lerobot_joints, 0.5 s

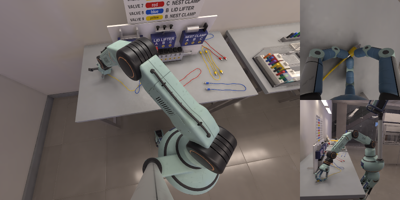R joints -37 58 68 4 15 47, 586 480 7, 40 39 -83, 90 -32 28, 12, tips 0 -13 132, 16 9 132, -9 5 133. Torso joints 285. Base. Head -9 68. Camera 28 201 661, 37 -6 -93, -16 -99 0
{"j1.pos": -36.7, "j2.pos": 57.6, "j3.pos": 68.1, "j4.pos": 3.5, "j5.pos": 15.0, "j6.pos": 47.3, "grip.pos": 8, "thumb_x.pos": 0.0, "thumb_y.pos": -13.1, "thumb_z.pos": 132.4, "index_x.pos": 16.2, "index_y.pos": 8.9, "index_z.pos": 132.5, "middle_x.pos": -9.2, "middle_y.pos": 5.2, "middle_z.pos": 133.0, "t1.pos": 285.3, "forward.pos": 0.0, "left.pos": 0.0, "turn_left.pos": 0.0, "pan.pos": -9.2, "tilt.pos": 68.1}

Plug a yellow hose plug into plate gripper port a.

{"j1.pos": -36.7, "j2.pos": 58.0, "j3.pos": 67.6, "j4.pos": 3.4, "j5.pos": 15.1, "j6.pos": 47.5, "grip.pos": 0, "thumb_x.pos": 0.0, "thumb_y.pos": -9.1, "thumb_z.pos": 130.4, "index_x.pos": 11.2, "index_y.pos": 5.9, "index_z.pos": 129.5, "middle_x.pos": -5.2, "middle_y.pos": 3.2, "middle_z.pos": 129.0, "t1.pos": 285.3, "forward.pos": 0.2, "left.pos": 0.0, "turn_left.pos": 0.0, "pan.pos": -9.1, "tilt.pos": 68.1}
